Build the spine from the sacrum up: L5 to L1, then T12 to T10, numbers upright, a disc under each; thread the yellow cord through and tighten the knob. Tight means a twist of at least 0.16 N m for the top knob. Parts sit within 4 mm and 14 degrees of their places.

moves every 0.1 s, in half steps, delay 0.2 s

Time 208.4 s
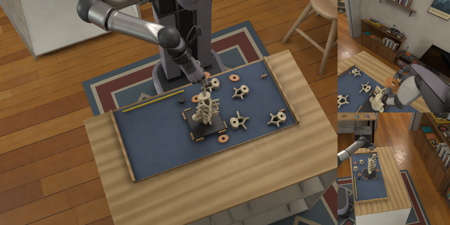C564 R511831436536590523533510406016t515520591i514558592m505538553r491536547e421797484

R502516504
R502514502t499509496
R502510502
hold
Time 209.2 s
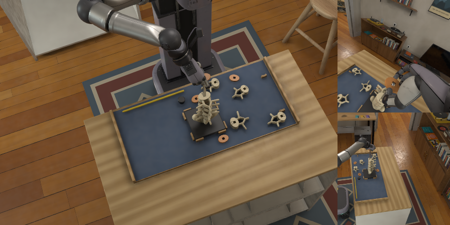C564 R512834436536591523533511406015t514520591i514558592m505538553r491536547e421798484

R502520502
R500536500
R500548500
R504568500
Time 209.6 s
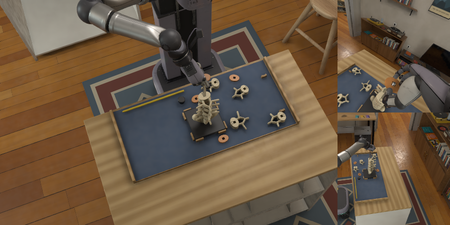C564 R512836436536591523533511406015t513520591i515558592m505538553r491536547e421798484

R506588498
R508614498
R508630500
R506610500t501509496
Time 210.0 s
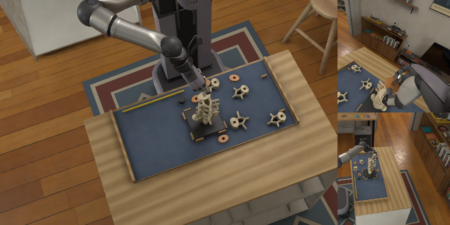C564 R512847436536591523533511406016t514520591i515558592m505538553r491536547e421800483

R506576502
R504542502t501511495i501489496
R502524502t501513494i501488495
R502516504t502515493i502486494
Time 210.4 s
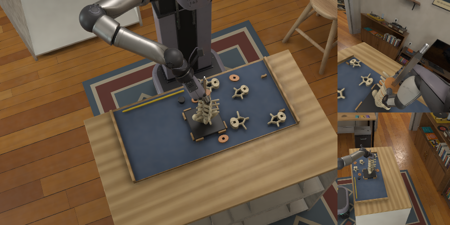C564 R512862436536590523533511406016t514520591i515557592m505538553r491536547e422804480

Rt501510495i501490497m500500499
Rt501509496i501491498
hold
R502502502i502490497
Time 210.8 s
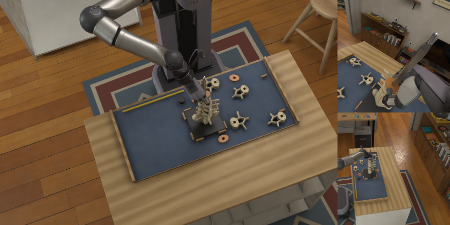C564 R512865436536590523533511406015t514520591i514558592m505538553r491536547e422805479

Rt501511495i502488496
Rt501513494i502487495
Rt502515493i503485493m500500501
Rt501510496i501490496m501500500
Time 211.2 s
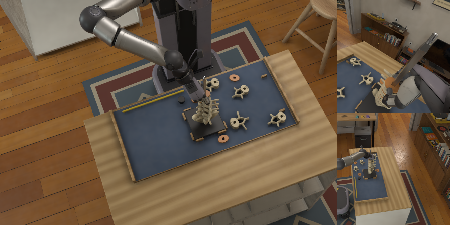C564 R512865436536590523533511406015t514520591i514558592m505538552r491536547e422805479

Rt501504499i501496499m501500500
R502500502t500499500i499500500m500500499
Rt500498500i500502500m499500500
Rt500496500i500503500
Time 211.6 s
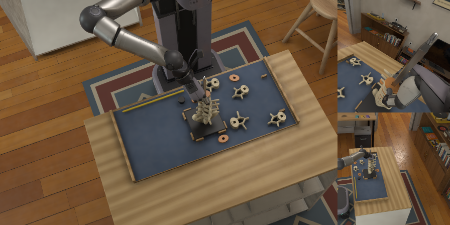C564 R512865436536591523533511406016t514520591i514558592m506538552r491536547e422805479

Rt499495500i499504500
Ri499506500m500499504r500499503
Ri500504500m500499505r501498505
Ri500502500m500500505r501498506
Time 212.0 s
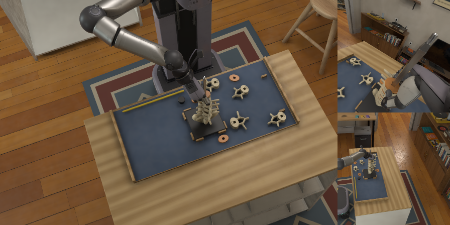C564 R512865437536591523533511406022t513515591i514562592m505538552r491536547e422805479

Rt501500499m500500505r500499505
R502500500m500500505r500500504
R496488498
R490474492
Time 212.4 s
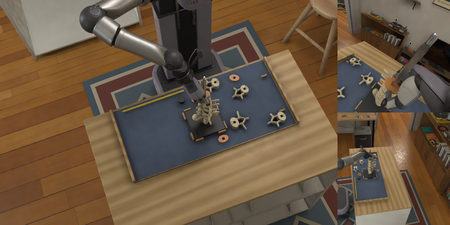C564 R512865436536591523533511406024t513514591i514565592m505537559r492534553e422805479

R485456471m500500501
R484442447498500502500
R497438410496498506500
R514442378492498512500
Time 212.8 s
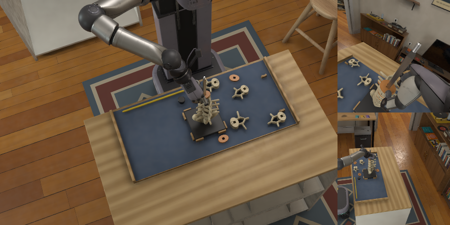C564 R510860434536591523533511406024t514514590i513565592m505537562r492534555e421805480

R542460363487498520500
R572476366481498523500
R607500395475500527500
R634520428471500529500
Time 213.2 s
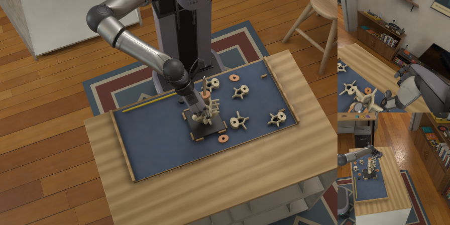C564 R512851415529594519533509406024t514514590i513565592m505537562r492534555e429800475

R647546473471500531500
R646568511473500531500
R623594542477500529500
R594616563481498527500
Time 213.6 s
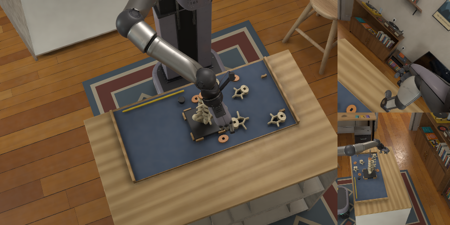C564 R531855403513599507533502406024t514514590i513565592m505537562r492534555e454796466

R557630578487498524500
R527638589493498522500
R505638592495498520500
R489638594497498518500e544536493
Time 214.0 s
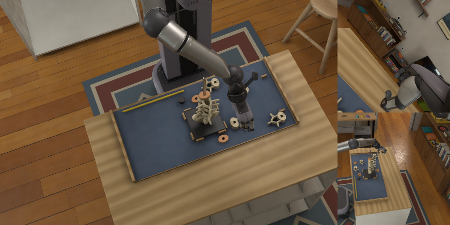C564 R545873412498600497534498406024t514514590i513565592m505537562r492534555e475796465

R483632587497500516500e538544491
R479630577498500514500
R482612559496500512500
R485592542
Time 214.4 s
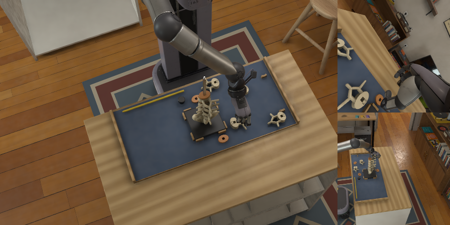C564 R543893426488599496534500406024t514514590i513565592m505537562r492534555e483801464

R489566528498498506500
R493544516
R498526508
hold
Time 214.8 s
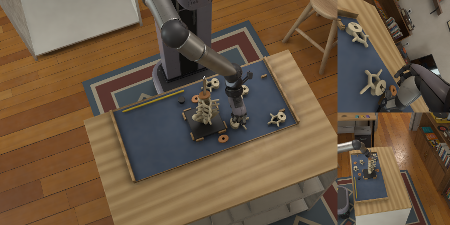C564 R541907433484598494534500406024t514514590i513565592m505537562r492534555e488808463

hold
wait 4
R500510502
hold
hold
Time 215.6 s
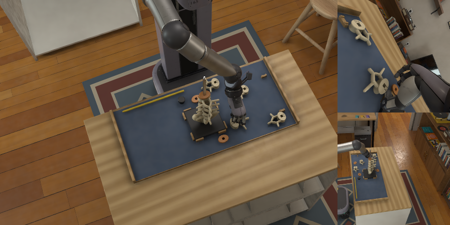C564 R541908433483598494535500406024t514514590i513565592m505537562r492534555e489810463

R500510500
hold
R500508502
hold
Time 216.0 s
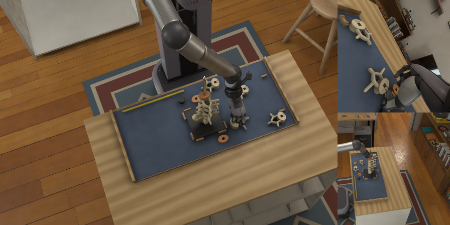C564 R541909433483598494535500406024t514514590i513565592m505537562r492534555e489810463

hold
R498522498t499494502i499507501
R496536496t499493502
R494548494t499494502i499505501
R492550496
